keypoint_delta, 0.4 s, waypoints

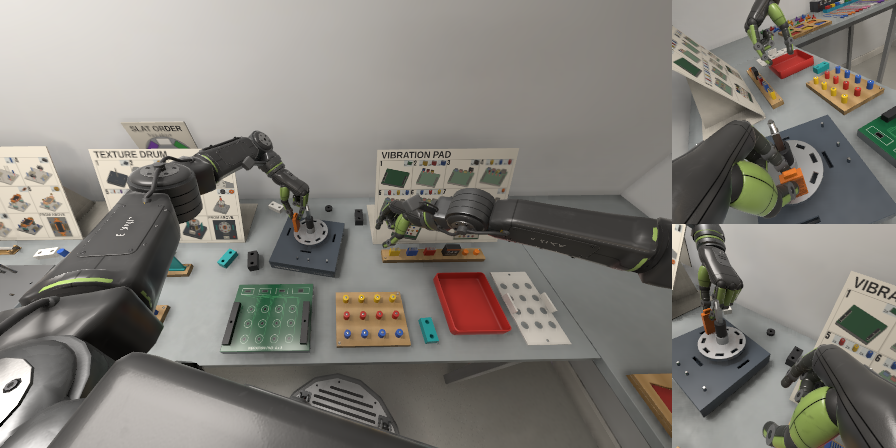R 120 450 361, -41 91 -7, -18 0 98, 28, tips 15 17 124, 15 77 125, 6 43 74, -10 40 66, -21 39 59. L -122 497 470, -3 92 -38, -99 3 14, 0, tips 16 -36 124, 16 -55 125, 6 -45 63, -10 -43 56, -22 -42 51. Base. Camera 614, 0 75 66, 100 0 0

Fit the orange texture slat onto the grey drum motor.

R500500500500500499500500499t500500500i500500499m500500500r500500500l500500500 L500503501497500500506499499t505471487i506528485m500501500r500500500l500500500 B500499500
